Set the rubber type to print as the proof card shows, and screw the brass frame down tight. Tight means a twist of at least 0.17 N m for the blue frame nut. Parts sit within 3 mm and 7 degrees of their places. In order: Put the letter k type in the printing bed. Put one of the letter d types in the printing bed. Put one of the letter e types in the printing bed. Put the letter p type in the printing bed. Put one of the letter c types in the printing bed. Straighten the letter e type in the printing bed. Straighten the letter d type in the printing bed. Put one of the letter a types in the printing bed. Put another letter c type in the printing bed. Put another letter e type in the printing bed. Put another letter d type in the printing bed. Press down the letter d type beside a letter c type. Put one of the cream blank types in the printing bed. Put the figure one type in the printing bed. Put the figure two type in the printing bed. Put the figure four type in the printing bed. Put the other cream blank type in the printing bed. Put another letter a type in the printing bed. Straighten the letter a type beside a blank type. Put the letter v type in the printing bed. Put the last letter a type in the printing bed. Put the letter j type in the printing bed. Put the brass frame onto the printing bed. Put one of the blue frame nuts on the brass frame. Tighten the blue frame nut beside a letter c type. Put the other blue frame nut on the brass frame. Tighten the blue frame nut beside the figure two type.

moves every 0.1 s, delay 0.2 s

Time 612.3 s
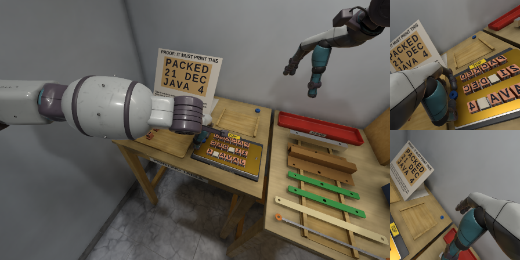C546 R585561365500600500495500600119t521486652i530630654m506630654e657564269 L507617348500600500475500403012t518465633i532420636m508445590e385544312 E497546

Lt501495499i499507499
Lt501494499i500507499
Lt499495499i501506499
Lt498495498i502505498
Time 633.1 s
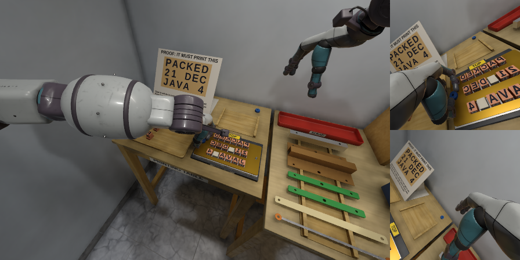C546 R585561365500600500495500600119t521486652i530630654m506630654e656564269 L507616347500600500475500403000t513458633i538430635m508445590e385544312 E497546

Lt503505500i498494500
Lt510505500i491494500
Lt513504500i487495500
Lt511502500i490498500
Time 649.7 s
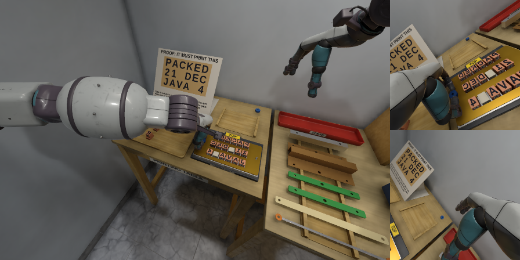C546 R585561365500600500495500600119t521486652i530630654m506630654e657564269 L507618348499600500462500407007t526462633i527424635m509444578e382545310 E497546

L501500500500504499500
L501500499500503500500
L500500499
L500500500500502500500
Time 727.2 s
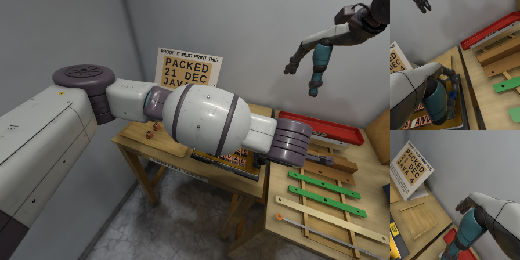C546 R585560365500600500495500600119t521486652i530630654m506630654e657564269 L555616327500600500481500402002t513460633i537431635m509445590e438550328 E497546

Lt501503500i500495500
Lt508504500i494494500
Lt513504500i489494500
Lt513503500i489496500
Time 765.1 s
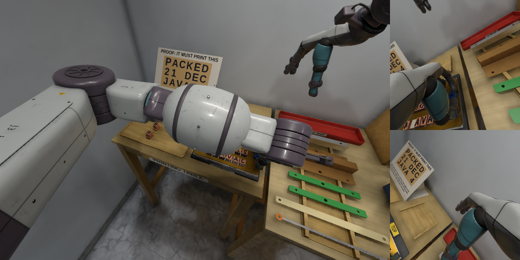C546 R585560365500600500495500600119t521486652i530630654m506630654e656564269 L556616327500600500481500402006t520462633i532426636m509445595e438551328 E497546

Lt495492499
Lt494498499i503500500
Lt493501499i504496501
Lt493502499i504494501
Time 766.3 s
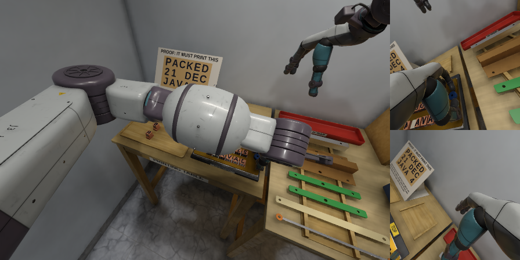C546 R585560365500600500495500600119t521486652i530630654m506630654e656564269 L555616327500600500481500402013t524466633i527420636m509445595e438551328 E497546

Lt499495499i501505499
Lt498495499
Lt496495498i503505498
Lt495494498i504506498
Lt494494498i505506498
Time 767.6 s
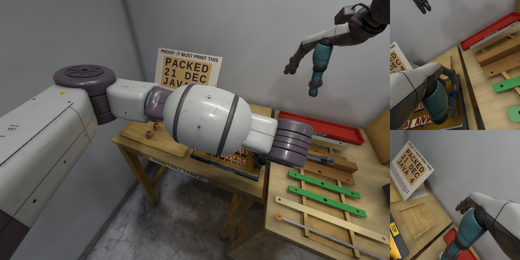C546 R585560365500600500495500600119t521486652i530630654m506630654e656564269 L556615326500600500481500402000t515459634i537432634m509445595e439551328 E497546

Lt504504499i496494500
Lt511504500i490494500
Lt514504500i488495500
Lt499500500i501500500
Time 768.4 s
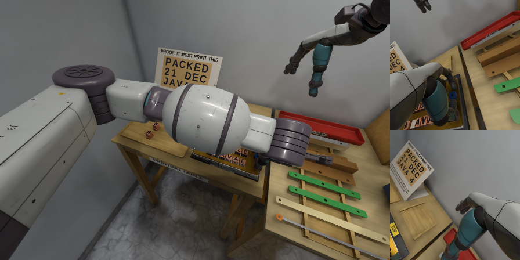C546 R585560365500600500495500600119t521486652i530630654m506630654e656564269 L555616327500600500481500402012t517465633i533420635m509445594e438551328 E497546

Li498505500
Li499505500
Lt500502500i501505500
Lt501498498i501504498m500501499
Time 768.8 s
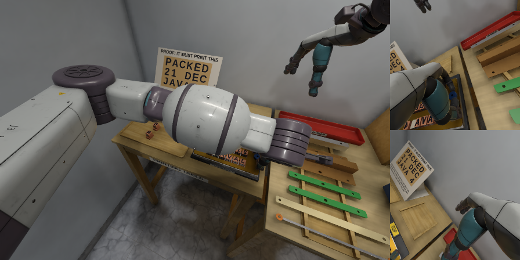C546 R585560365500600500495500600119t521486652i530630654m506630654e656564269 L555616327500600500481500402010t524464633i526422636m509445594e438551328 E497546

Lt501489495i502511494m500501496
Lt502480491i503517489
Lt502479491i504519489m500500496
Lt502478490i504521488m500500496
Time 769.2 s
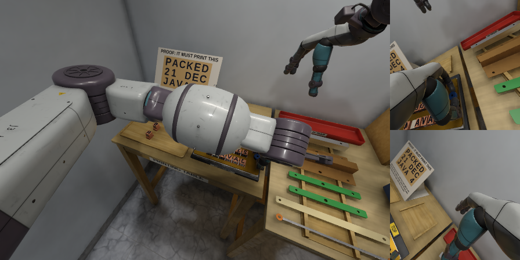C546 R585560365500600500495500600119t521486652i530630654m506630654e656564269 L555616327500600500481500402008t524463633i527424635m509446592e438551328 E497546

Lm500500496
Lm500500496
Lm500500496
hold
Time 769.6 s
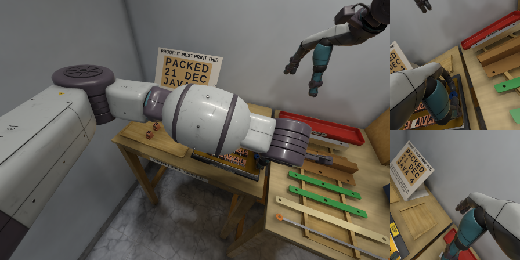C546 R585560365500600500495500600119t521486652i530630654m506630654e657564269 L555616327500600500481500402007t525462633i530424635m509446587e438551328 E497546

Lm500500496
L500500500
hold
Lm500499498
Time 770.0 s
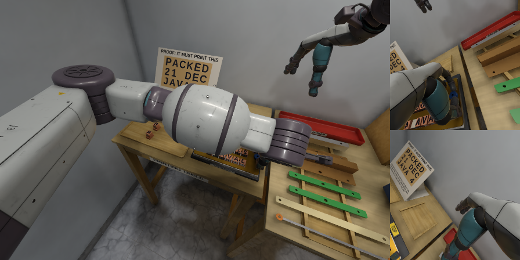C546 R585560365500600500495500600119t521486652i530630654m506630654e657564269 L555616327500600500481500402007t525462633i530425636m509446582e438551328 E497546

hold
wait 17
L500500500500501500500
L500500500500502500500
L501500500500504500500
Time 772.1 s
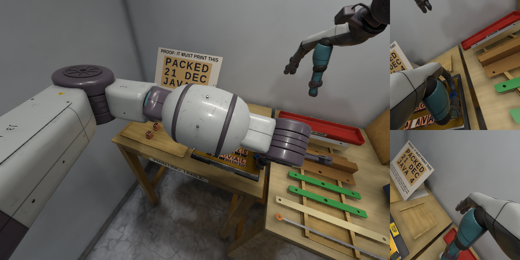C546 R585560365500600500495500600119t521486652i530630654m506630654e657564269 L555616327500600500481500402007t525462633i530425636m509445579e438551328 E497546

L501500500499504500500
L500500500499504500500
L500500500500504500500
L500500500500505500500
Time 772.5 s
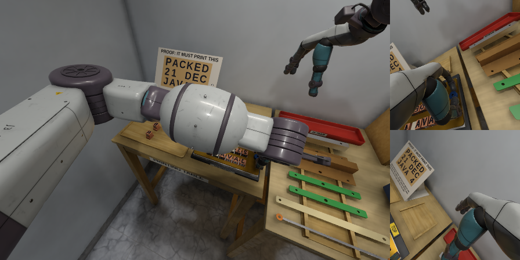C546 R585560365500600500495500600119t521486652i530630654m506630654e657564269 L555616327499600500477500403007t525462633i530425636m509445579e437550328 E497546

L501500500500505500500
L501500500500504500500
L501500500500504500500
L501500500500504500500
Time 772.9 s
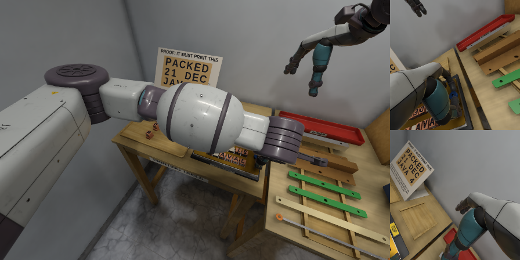C546 R585560365500600500495500600119t521486652i530630654m506630654e657564269 L555616327499600500471500404007t525462633i530425636m509445579e435550328 E497546

L501500500500504499500
L501500501500504499500
L500500500499503500500
hold
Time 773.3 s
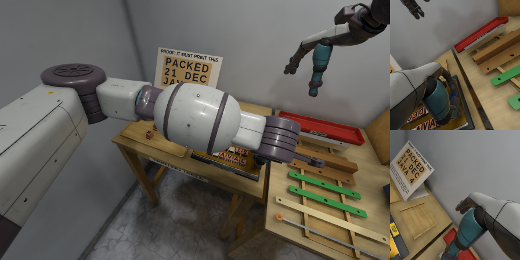C546 R585560365500600500495500600119t521486652i530630654m506630654e657564269 L555616327500600501465501406007t525462633i530425636m509445579e434550328 E497546

L501500500500502500500
hold
L501500500500502500500
hold
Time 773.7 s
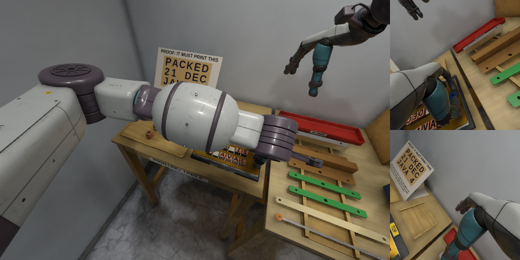C546 R585560365500600500495500600119t521486652i530630654m506630654e657564269 L555616327500600500463500407007t525462633i530425636m509445579e432550328 E497546

L501500501500502500500
hold
L501500500500502500500
hold
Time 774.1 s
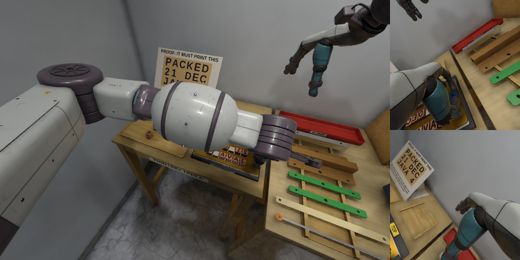C546 R585560365500600500495500600119t521486652i530630654m506630654e657564269 L555616327500600500461500408007t525462633i530425636m509445579e432550328 E497546

L501500500500502500500
hold
L501500501500502500500
hold
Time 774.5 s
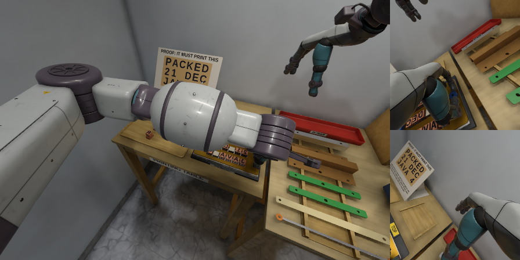C546 R585560365500600500495500600119t521486652i530630654m506630654e657564269 L555616327500600500459500409007t525462633i530425636m509445579e431549327 E497546

L501500500500502500500
hold
L501500501500502500500
hold
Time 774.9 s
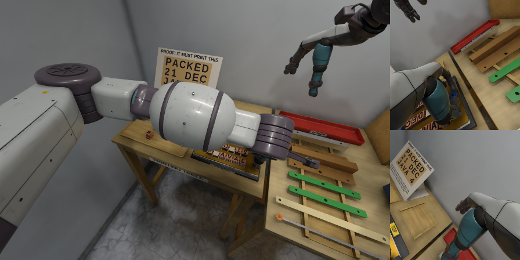C546 R585560365500600500495500600119t521486652i530630654m506630654e657564269 L555616327500600500458500409007t525462633i530425636m509445579e431549327 E497546

L501500501500502500500
hold
hold
L501500500500502500500
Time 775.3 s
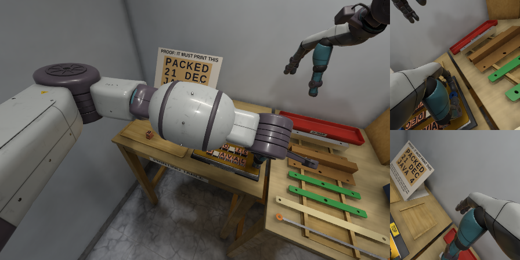C546 R585560365500600500495500600119t521486652i530630654m506630654e657564269 L555616327500600500456500410007t525462633i530425636m509445579e430549327 E497546

hold
L501500501500502500500
L501500501500502500500
L500500500500500500500
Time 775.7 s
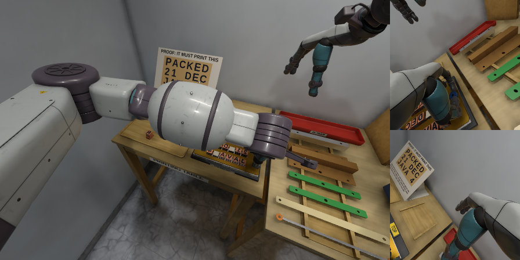C546 R585560365500600500495500600119t521486652i530630654m506630654e657564269 L555616327500600500454500411007t525462633i530425636m509445579e430549327 E497546

L500500500500499500500
hold
hold
hold
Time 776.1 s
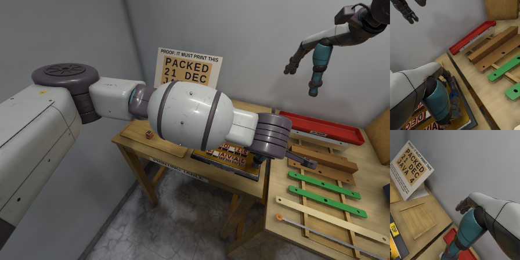C546 R585560365500600500495500600119t521486652i530630654m506630654e657564269 L555616327500600500455500411007t525462633i530425636m509445579e430549327 E497546

Lt500484493i499516491
Lt500495498i499505498
Lt501500500i501500500
Lt502501500
Li501499500
Lt500501499i501499499
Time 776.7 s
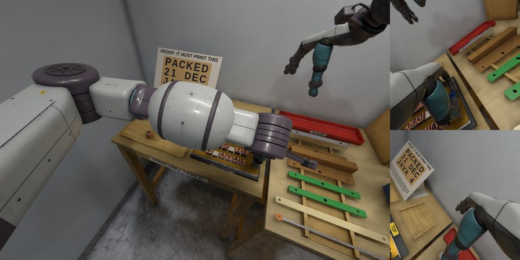C546 R585560365500600500495500600119t521486652i530630654m506630654e656564269 L555616327500600500454500411008t525463633i528424636m509445579e430549327 E497546

Lt500504500i501497499
Lt499508501i499491499m500501505
L500500500t499510501i497489500m500500507
Lt499506500i497491500m500500507
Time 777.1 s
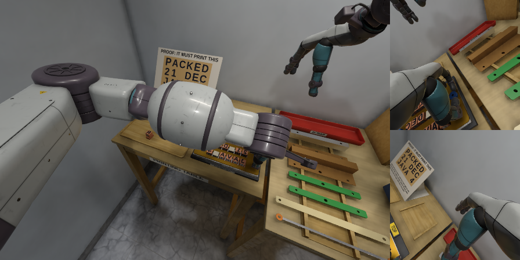C546 R585560365500600500495500600119t521486652i530630654m506630654e656564269 L555616327500600500454500411012t526465633i530422636m509445579e430549327 E497546

Lt499501499i497496500m500500508
Lm500500507
hold
Li499500500
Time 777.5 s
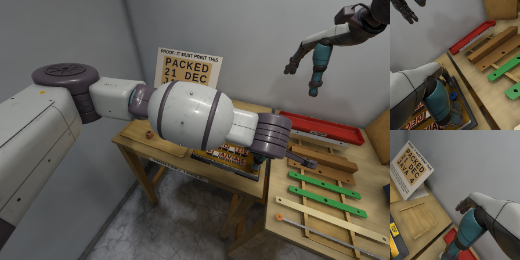C546 R585560365500600500495500600119t521486652i530630654m506630654e656564269 L555616327500600500454500411026t524474633i527411635m509446588e430549327 E497546

hold
hold
Lm500500501
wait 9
L500500500500497500500
L500500500500495500500
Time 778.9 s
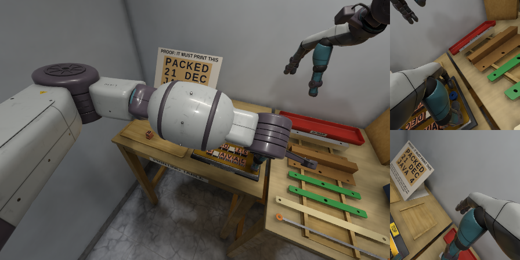C546 R585560365500600500495500600119t521486652i530630654m506630654e656564269 L555616327500600500454500411025t524473633i525411635m509445593e430549327 E497546

L500500500500494500500
L500500500500494500500
L500500499500494500500
L500500499500494500500
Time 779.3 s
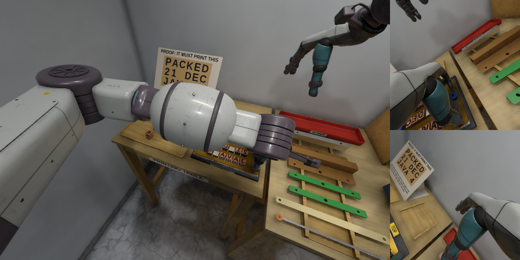C546 R585560365500600500495500600119t521486652i530630654m506630654e656564269 L555616327500600500461500408025t524473633i525411635m509445593e431550327 E497546

L500501499500494500500
L500501500500495501500
L500500500500495501500e507498501
L500500500500494500500
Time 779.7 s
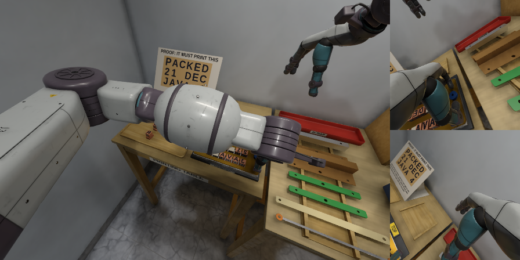C546 R585560365500600500495500600119t521486652i530630654m506630654e656564269 L555616327500600500469500405025t524473633i525411635m509445593e433551328 E497546

L500500500501494500500
L500500500501494500500
hold
hold
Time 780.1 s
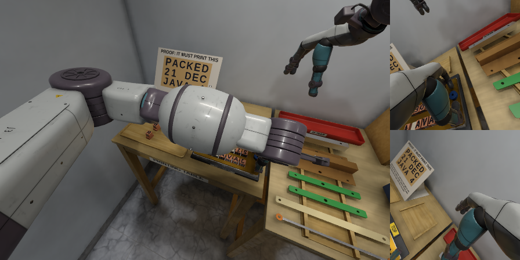C546 R585560365500600500495500600119t521486652i530630654m506630654e657564269 L555616327500600501477501403025t524473633i525411635m509445593e436552328 E497546

hold
L499500501499497500500t500497500i500504500
L499501501498494500500t500499500i500501500
L500502500498490500500t500497500i500503499m500500497
L500501500499487500500i500502500m499500500e513503501
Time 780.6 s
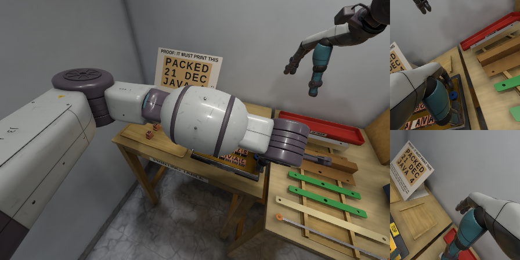C546 R585560365500600500495500600119t521486652i530630654m506630654e657564269 L555616327500600500481500402024t524472633i525412635m509445593e437553328 E497546

L499501500500487500500t500501500i500501500
L499501500501488501500t500499500i500502500m500500499
Lt500498500i500501500m500500501
Lt500499500i500502500m501500500
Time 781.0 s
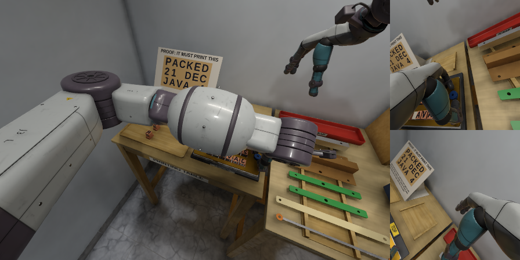C546 R585559365500600500495500600119t521486652i530630654m506630654e656564269 L555616327501600498497498400020t524470633i525414635m508445593e441554328 E497546

L500500500500502500500t500497499i500504499m500500497
L500500500500504500500t500501500i500501500m500500501
Lt500500501i500499500
Lt500500501m500500502
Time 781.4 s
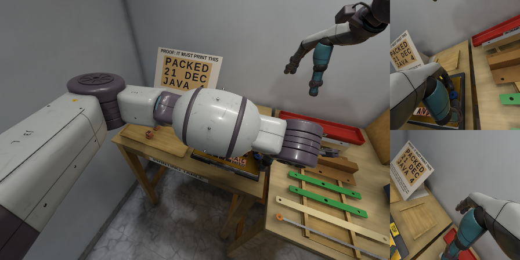C546 R585559365500600500495500600119t521486652i530630654m506630654e656564269 L554616327500600499502499400017t524469633i526417635m509445591e443555328 E497546

hold
hold
Lt500497499i500503500
Lt500495500i500505501
Lt500495500
